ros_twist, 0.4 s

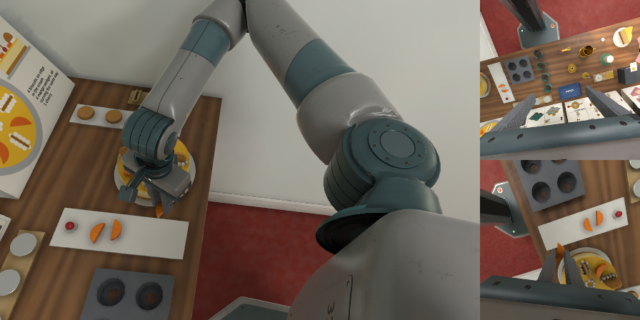R 392 -298 123, 0 0 -100, 94 -35 0, 21. L 476 215 432, 0 0 -100, 0 100 0, 128. Base. Camera 245 -4 801, -1 -56 -83, -98 -17 13

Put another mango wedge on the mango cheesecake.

right_twist: {linear: {x: 0.032, y: -0.162, z: 0.032}, angular: {x: 0.00, y: 0.01, z: -0.22}}
right_gripper: {position: 0.018}
left_twist: {linear: {x: 0.000, y: -0.001, z: 0.000}, angular: {x: 0.00, y: 0.00, z: 0.00}}
left_gripper: {position: 0.128}
cmd_vel: {linear: {x: 0.000, y: 0.000}, angular: {z: 0.000}}
